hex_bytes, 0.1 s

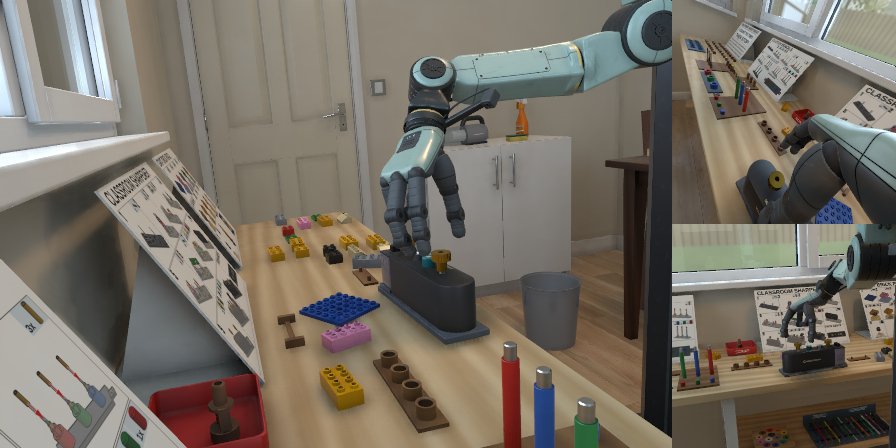R 130 188 733, 17 97 -18, -66 -3 -75, 97, tips 19 0 149, 31 115 151, 8 117 150, -13 49 79. Base. Camera 325, -2 21 98, 100 9 0

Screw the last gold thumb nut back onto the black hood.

7FE7FF8068247947334E080082C8017FF7D97F88007D5800800800800800800800
